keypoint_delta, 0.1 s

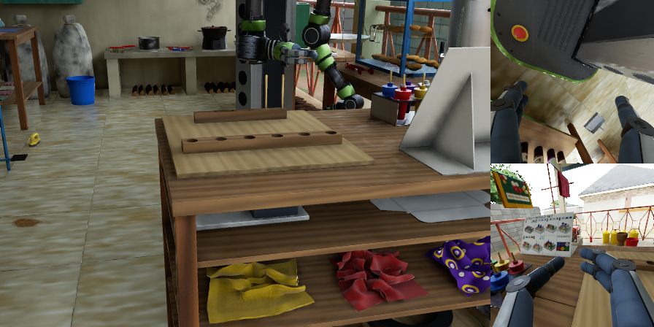R 186 190 1479, 50 3 -86, -86 0 -50, 22, tips 0 -20 145, 12 19 147, -12 19 146. L 349 654 2241, -34 91 23, -76 -41 51, 126, tips 0 75 145, 12 -74 147, -12 -74 146. Base. Camera 1179, 0 33 94, 100 -1 0

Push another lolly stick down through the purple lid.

R423493496503499502495499497t500500500i500500499m500500500 L500500500t500500500i500500500m500500500 B500500500
